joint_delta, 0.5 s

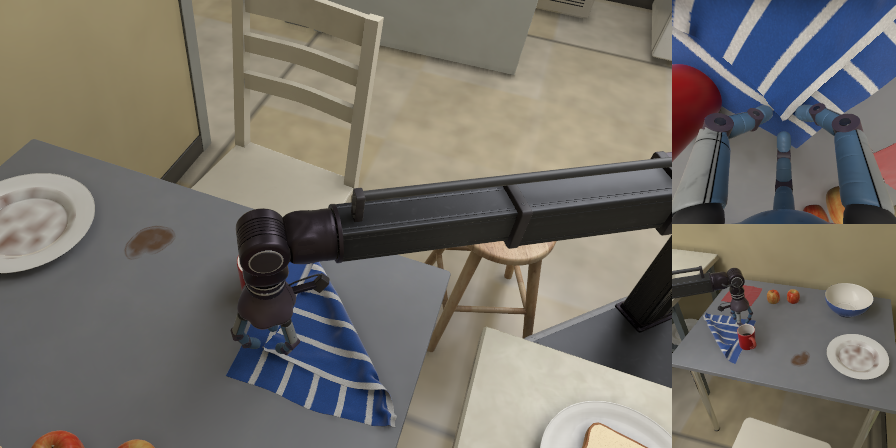R joints 12 236 236 0 -90 -69, 940 -196 41, 0 0 -100, 55 84 0, 32, tips 0 -24 146, 21 12 147, -21 12 146. Torso joints 537. Camera 1090 312 897, -31 -60 -73, -91 41 5

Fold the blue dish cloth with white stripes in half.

Rt500500501i500500500m500500500 T477
